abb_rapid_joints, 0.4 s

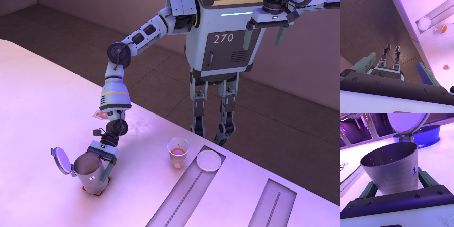R joints 64 65 -94 61 -34 -35 -39, 562 -695 81, 83 -51 -21, -53 -85 -1, 93. L joints 126 7 -83 86 117 -102 83, 365 -27 432, 0 0 -100, 0 -100 0, 110. Torso joints 514. Camera 1053 -491 857, -69 13 -71, 19 98 0
T_ROB_R: MoveAbsJ [64.3,64.7,-94.2,61.4,-34.5,-35.4,-38.8], vmax, fine, tool0;
T_ROB_R: g_MoveTo 93.3;
T_ROB_L: MoveAbsJ [125.7,7.5,-82.5,85.8,116.9,-102.0,83.0], vmax, fine, tool0;
T_ROB_L: g_MoveTo 110.0;
Set_torso [514.2];

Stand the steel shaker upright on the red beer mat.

T_ROB_R: MoveAbsJ [63.5,63.9,-94.0,60.3,-35.5,-35.7,-37.6], vmax, fine, tool0;
T_ROB_R: g_MoveTo 83.4;
T_ROB_L: MoveAbsJ [125.7,7.6,-82.5,86.0,116.9,-102.0,83.1], vmax, fine, tool0;
